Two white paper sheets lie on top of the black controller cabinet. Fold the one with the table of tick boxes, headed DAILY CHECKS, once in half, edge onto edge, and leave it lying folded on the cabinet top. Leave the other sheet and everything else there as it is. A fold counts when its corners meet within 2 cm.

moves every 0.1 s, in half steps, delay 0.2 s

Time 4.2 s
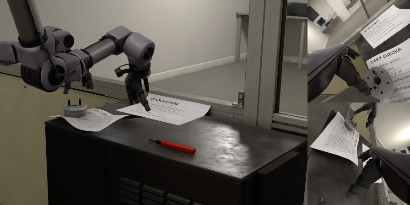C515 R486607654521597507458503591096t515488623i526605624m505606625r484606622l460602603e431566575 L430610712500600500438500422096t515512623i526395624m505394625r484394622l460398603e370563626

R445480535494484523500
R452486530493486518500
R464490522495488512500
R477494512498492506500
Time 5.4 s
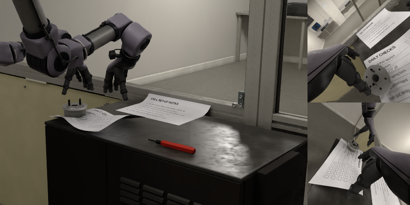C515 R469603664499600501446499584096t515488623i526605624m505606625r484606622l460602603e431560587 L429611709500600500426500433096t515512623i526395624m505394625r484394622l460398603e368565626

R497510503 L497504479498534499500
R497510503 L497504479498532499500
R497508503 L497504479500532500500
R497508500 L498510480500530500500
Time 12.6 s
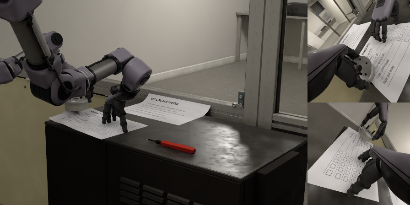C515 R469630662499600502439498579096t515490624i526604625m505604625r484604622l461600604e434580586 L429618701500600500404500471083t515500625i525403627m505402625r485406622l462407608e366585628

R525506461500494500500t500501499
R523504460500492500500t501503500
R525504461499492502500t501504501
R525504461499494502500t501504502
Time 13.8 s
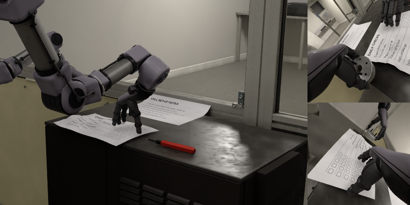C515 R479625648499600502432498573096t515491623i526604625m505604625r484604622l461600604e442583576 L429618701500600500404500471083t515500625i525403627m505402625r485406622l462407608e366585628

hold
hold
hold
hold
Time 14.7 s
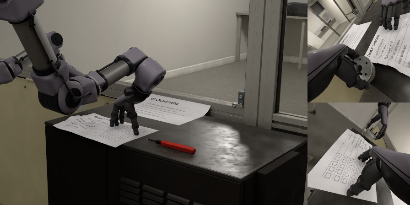C515 R476629651498600502435498576096t515490623i526604625m505604625r484604622l461600604e439583577 L428618701500600500404500471083t515500625i525403627m505402625r485406622l462407608e366585628

R517504486 L502514501
R517504480500498500500t500504501 L499518502
R517504480 L500516500
R510498488t501504501 L500512500
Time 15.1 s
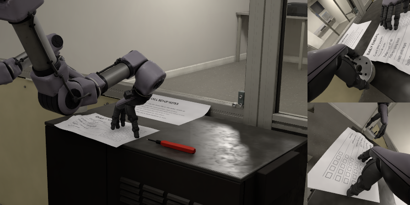C515 R478630649499600502435498576096t515491623i526604625m505605625r484604622l461600604e441584575 L429621701500600500404500471083t515500625i525403627m505402625r485406622l462407608e365585628

R505490494t501504501 L500508500t501468499i499517502m499515500
R501480498t501501501 L500506500
R502470501t500496499 L500502500
R500478503
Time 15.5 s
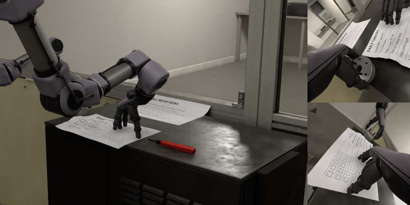C515 R480628647499600501435498576094t516495625i526604625m505604625r484604622l461600604e442584574 L429624701500600500404500471083t514500625i525403627m505402625r485406622l462407608e365585628

R499492502
hold
Rt500499500
L502498501t500494502i500502501m500493500r499493500l499494497
Lt499504500i499506501m500490499l498491496
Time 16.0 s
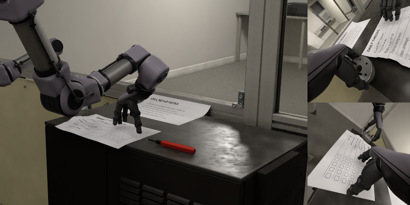C515 R480625647499600502435498576096t516491624i526604625m505604625r484604622l461600604e442584574 L429624701500600500404500471083t514500625i525403627m505402625r485406622l462407608e365585628

Lt499502500i499506501m500487498r499493500
Lt499505498m500493499r500495500l499497499
Lt500504499i499506502m500501501r500496500
Lt500499500m500505501
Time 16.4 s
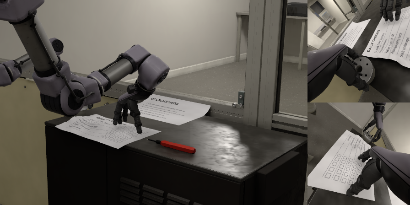C515 R480625647499600502435498576096t516490624i526604625m505604625r484604622l461600604e442584574 L429624701500600500404500471093t513505625i525404627m505391624r484398622l460399604e365585628

L497504500t500498501i499506502m500505501
L497502500t500498501i500503501
Lt500497501i500498500
Lt501496501i501494498
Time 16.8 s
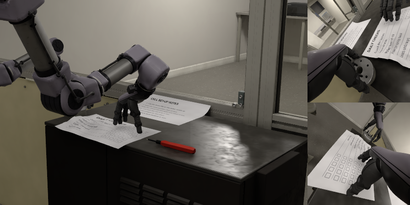C515 R480625647499600502435498576096t516490624i526604625m505604625r484604622l461600604e442584574 L429624701500600500404500471092t512508624i525406628m505395625r484396622l461400605e365585628

Lt501495501i501490497
Lt501495501i501489497
Lt500495501i501489496
R500498497t499504501i500498501m500498500r500499500l500501500 Li500496499
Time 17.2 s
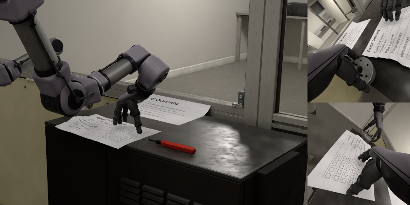C515 R480625647499600502435498576096t516490624i526604625m505604625r484604622l461600604e442584574 L428624701500600500404500471093t513506625i525401626m505396626r484396622l461400605e365585628

R493486489502506504500t499508501i499494500m500495500r500495500l500498501 L503490500i500501500
R485476480504512508500t500511500i499491500m500492500r501492500l501495502 L501478498i500502501
R485482480507518514500t500511500i499491499m500490500r501490500l501494503 L501466498t501496501i500503501
R487492484510524519500t500510500i499491500m500489500r501490500l501494503 L502458501t500498500i500504501
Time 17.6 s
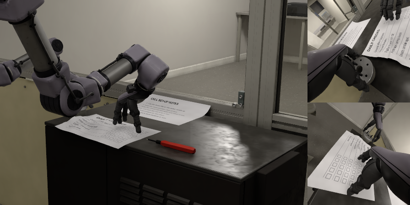C515 R478623646497600503437496578088t515496625i525598626m505600625r484600622l461598605e441586571 L428622701500600500404500471093t513504625i526397625m505396626r484396622l461400605e365585628

R489498485513526522500t500510500i499490500m500489500r501489500l501494502 L504458501500502500500t499506499i500499500
R489498485513526522500t500505500i499490500m500489500r501489500l502491502 L507462498500506500500t499508498i500497499
R489498485510528522500t500504500i500496500m500495500r500495500l502493501 L514474496500512500500t499508498
R489500485512528520500t500503500i500496500m500495500r500496500l501495500 L521486494500516500500m500499500
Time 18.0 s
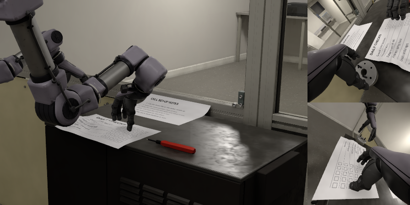C515 R475621642485598512453482586062t515509625i524586625m505587625r486587622l463589609e440589559 L429614701500600500404500472093t513504625i526398626m505396626r484396622l461400605e367584629

R489500485512526520500t500503500i500497500r500497500l501497500 L528494492501520498500i500499500
R487500484512526520500t500499500i500499500m500499500l501497500 L532498490501522498500
R487500484513528522500t500507500i500496500m500498500 L533500491503524500500t500501500
R486500486513528522500t500501500i500499500m500499500l500500499 L532500490503524500500
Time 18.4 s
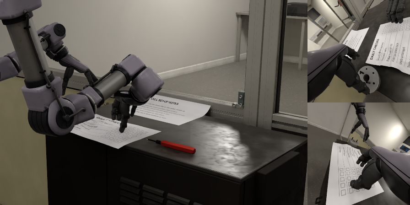C515 R472621640474594524474470592053t515512625i524580625m505580625r486581622l465582610e438591547 L434611699501600501401501485096t512510623i526396625m505395626r484396622l461400605e371582631

R489500485512526520500t500503500i500498500l500500499 L532500490501524498500
R487502487512526520500t500499500i500501500 L533500491501524498500
R486502486510528522500 L533500491501524498500
R487500484510528522500l500500501 L530500489501524498500
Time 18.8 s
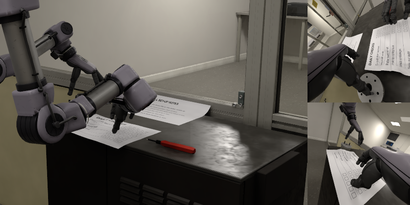C515 R469620637466586538499459591049t515515625i523579625m505580625r486580622l465580609e434592535 L441611697501600502400501503096t512511623i526396625m505395626r484396622l461400605e376578634

R487500484512526520500 L530500492503524500500
R486502486513526519500 L530500492503524500500
R486502486512528520500 L533500491501524498500
R484500484512526520500 L532500490501524498500
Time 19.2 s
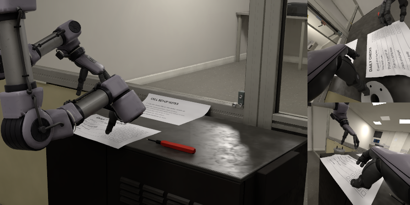C515 R466620634463577552524454585050t515515625i523579625m505580625r486580622l465580610e427592526 L448611696502600503402502522096t512511623i526396625m505395626r484396622l461400605e380574637

R486500486512526520500 L532500490501524498500
R485504487513524519500 L532500490503522497500
R482516485519516505500 L530500492503522497500
R481528482523508491500 L529504493503522500500
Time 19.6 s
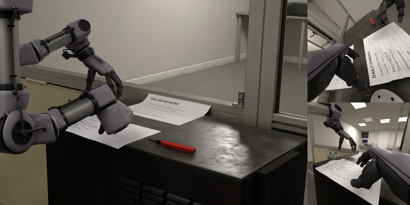C515 R463620632463566566547452574050t515515625i523579625m505580625r486580622l465580610e418591519 L455611693504600504408502539096t512511623i526396625m505395626r484396622l461400605e385569641

R484536479524502484500 L524516494502516501500
R484540479525500482500 L517528496501512498500
R482542477528500479500 L508542496
R485538480528500479500 L503550500500502500500
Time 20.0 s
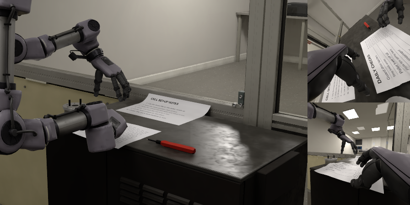C515 R460626628471556578548438562050t515514625i523579625m505580625r486580622l465580610e420589512 L461614692505600505414502552096t512511623i526396625m505395626r484396622l461400605e388563644

R495522488520500485500 L499534502
L499514502
hold
hold
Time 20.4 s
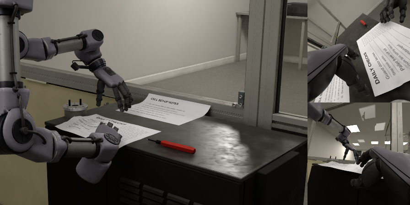C515 R458632625478546586540423550050t515514625i523579625m505580625r486580622l465580610e424589513 L461622692505600505415502553096t512511623i526396625m505395626r484396622l461400605e388562646

R511500515 L500518500
R522500529 L499534502
R528500539 L500532503
R526500535500502500500 L500524503
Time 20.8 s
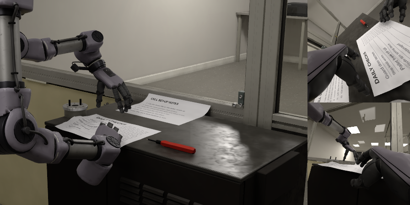C515 R459632627478545586540423550050t515514625i523579625m505580625r486580622l465580610e426590516 L461625691505600504415502553096t512511623i526396625m505395626r484396622l461400605e388562647

R518494523 L500518500500498500500
R509486511 L500514500
R503478503 L500510497
R498476499
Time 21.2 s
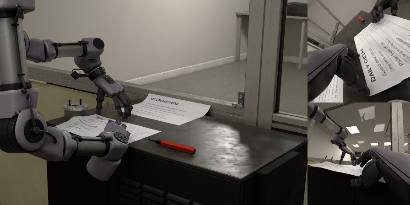C515 R464631633478545587540423550050t515514625i523579625m505580625r486580622l465580610e428591520 L461629692505600504415502552096t512511623i526396625m505395626r484396622l461400605e389561648

R497484497
hold
Lm500501499
hold
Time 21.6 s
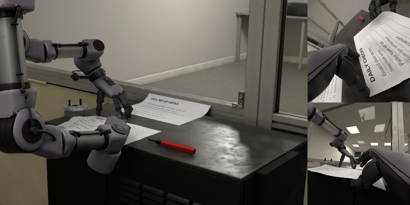C515 R464627633478545586540423550050t515514625i523579625m505580625r486580622l465580610e427590518 L461630692505600505415502552096t512511623i526396625m505395626r484396622l461400605e389561648

Rt506508500i499493500
Rt504516501i499494501 Lm500499500
Rt504519500i499490500
Rt502520498i499489499 Lt500499501
Rt502518497i499488498
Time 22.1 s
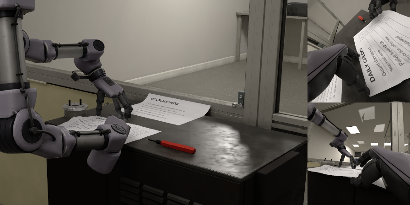C515 R464627633479545587540423550037t519525625i523574626m505580625r486580622l465580610e427590518 L461630692505600505415502552096t512511623i526396625m505395625r484396622l461400605e389561648

Ri499489498 Lt500498501
Ri499489497
Ri499490497
Ri499490497
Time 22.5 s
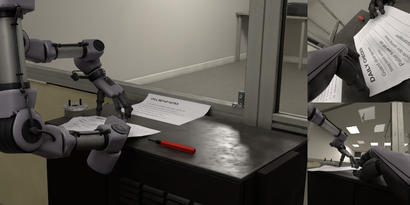C515 R464627633479545587540423550010t522545623i522560624m505580625r486580622l465580610e427590518 L461630692505600505415502552096t512511623i526396625m505395625r484396622l461400605e389561648

Ri499490497
Ri499489496
Ri499488495 Lt500499500
hold
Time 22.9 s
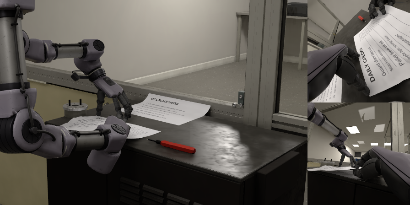C515 R464627633479545587540423550011t521543624i521557624m505580625r486580622l465580610e427590518 L461630692505600505415502552096t512510623i526396625m505395625r484396622l461400605e389561648

Ri499490496 Lt500501500
hold
R500500500499500502500
R502492504489498509500
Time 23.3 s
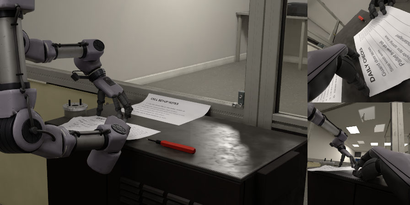C515 R464627633479545587540423550011t521541624i521554623m505580625r486580622l465580610e427590518 L461630692505600505415502552096t512511623i526396625m505395625r484396622l461400605e389561648

R505480509479498516500
R511470512473500519500 Lt500499500
R511468512473500519500
R511470512473500519500
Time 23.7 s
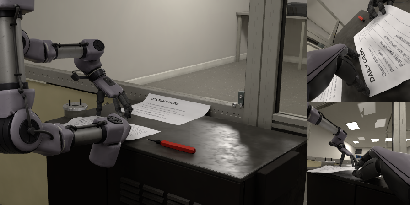C515 R464625634473552581545433558011t521540624i521554623m505580625r486580622l465580610e423591519 L461630692505600505415502552096t512511623i526397625m505395625r484396622l461400605e389561648

R511472512473500519500
R513474513473500519500
R513474516472500521500
R515474520472500521500
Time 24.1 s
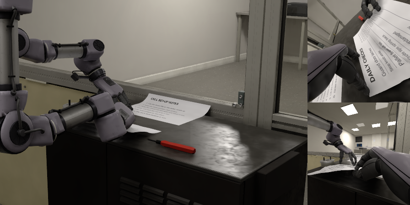C515 R466619636464562570553452570011t521540624i521554623m505580625r486580622l465580610e419592525 L461630692505600505415502552096t512510623i526396625m505395625r484396622l461400605e389561648

R518476523472502521500
R519476524472502521500
R519478524473500519500
R519480524473500519500
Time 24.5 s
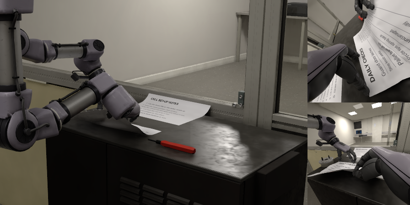C515 R469613640454569556559477577012t521540624i521554623m505580625r486580622l465580610e422593537 L461630692505600505415502552096t512510623i526397625m505395625r484396622l461400605e389561648

R521480525472500521500
R519484527473500519500
R521488528473500519500
R521492528473500519500
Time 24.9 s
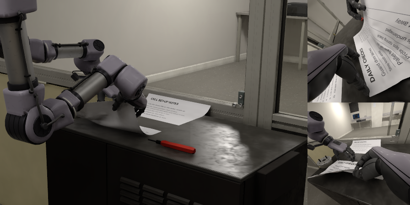C515 R473609645443571542561502579012t520540624i521553623m505580625r486580622l465580610e431592550 L461630692505600505415502552096t512510623i526396625m505395625r484396622l461400605e389561648

R521494528472498521500
R519494527473498519500
R521494525475500518500
R513496516483500511500
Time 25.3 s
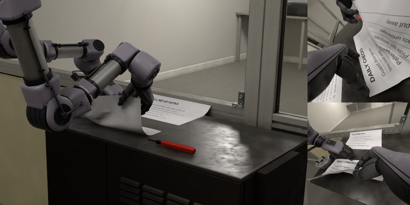C515 R477608650432568528558527576012t520540624i521553623m505580625r486580622l465580610e440588564 L461630692505600505415502552096t512510623i526397625m505395625r484396622l461400605e389561648

hold
R500500500
hold
hold
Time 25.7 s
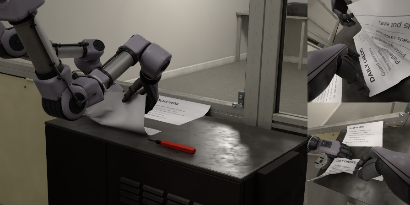C515 R479607653427565521556539573012t520540624i521553623m505580625r486580622l465580610e444585569 L461630692505600505415502552096t512510623i526397625m505395625r484396622l461400605e389561648

hold
R498500499
R500502500499502502500
R508510509488506505500
R516520521475510508500
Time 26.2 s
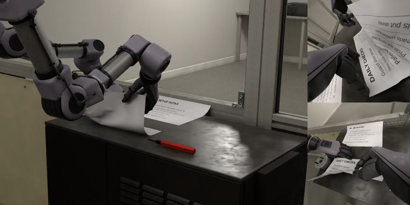C515 R479607653427566521556539573012t520540624i521553623m505580625r486580622l465580610e444585569 L461630692505600505415502552096t511510623i526397625m505395625r484396622l461400605e389561648

R521522528471510510500
R518526528471512510500
R518530525471512510500
R518534525471514510500
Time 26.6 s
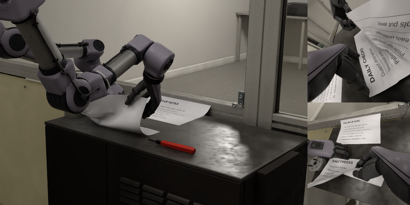C515 R482611657424564515557554561012t520540625i521553623m505580625r486580622l465580610e447580580 L461630692505600505415502552096t511510623i526396625m505395625r484396622l461400605e389561648

R518532525474514507500
R516534521476512506500
R513528516486508504500
R509520511492504501500
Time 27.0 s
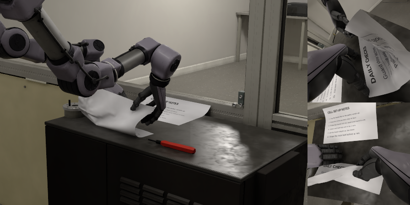C515 R486618662421560510558569543012t520539625i521553623m505580625r486580622l465580610e453571590 L461630692505600505415502552096t511511623i526396625m505395625r484396622l461400605e389561648

R505516507
R503514505
R502510501
R500504500
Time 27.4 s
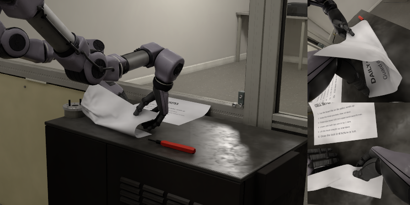C515 R488622665420560508558573537012t520539625i521553623m505580625r486580622l465580610e455567593 L461630692505600505415502552096t511511623i526396625m505395625r484396622l461400605e389561648

hold
hold
R495490496508498499500 L500490500
R494478492515496497500 L498482499
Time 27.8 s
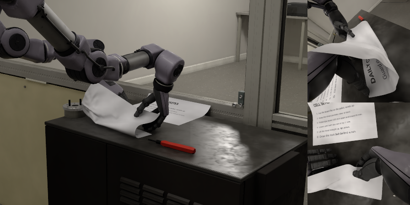C515 R488623665421560508558572537012t520539625i521553623m505580625r486578622l465579610e455567593 L461630692505600505415502552096t511511623i526396625m505395625r484396622l461400605e389561648

R491474489517494496500 L497484497
R491474489517494496500 L497488495500502500500
R491476489518496494500 L490492487497516503500
R489478485519496495500 L484498476493528505500
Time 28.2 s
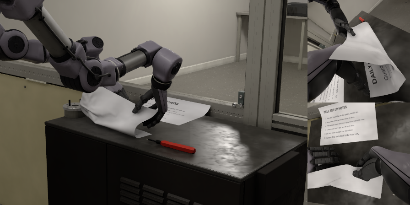C515 R486618663422561513559565547012t520539625i521553623m505580625r486580622l465580610e451573587 L461627691505600505415502553096t512511623i526396625m505395625r484396622l461400605e388563646

R486480486519494495500 L481500473492532506500
R486482486517494496500 L484502476492528506500
R491488489513496497500 L490508484496518505500
L494514492499510502500
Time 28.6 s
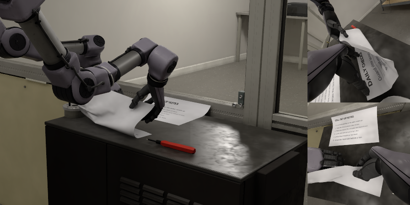C515 R484613660424563518560555558012t520539625i521553623m505580625r486580622l465580610e447579580 L457627686502600499428502570096t512510623i526396625m505395625r484396622l461400605e390559649

L497516497499504502500
L499514502
L502508501
hold
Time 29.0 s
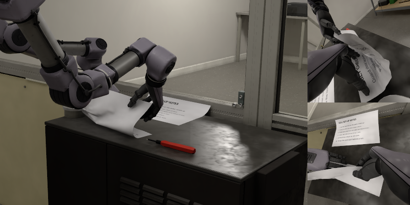C515 R483613660424563519560554560012t520539625i521553623m505580625r486580622l465580610e447580579 L456630685500600498431501573096t512510623i526396625m505395625r484396622l461400605e391556651

L498504499
hold
hold
R496510499491508505500
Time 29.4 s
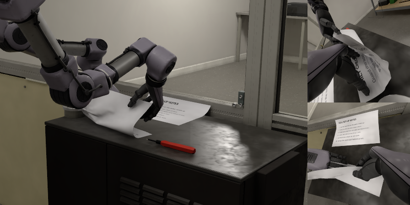C515 R483613660424562519560554560012t520539625i521553623m505580625r486580622l465580610e447580579 L456630685500600498431502573096t512511623i526396625m505395625r484396622l461400605e391556651

R491518495482518509500
R488520495479522509500
R488522495478522510500 Lm500500501
R490522497478520510500
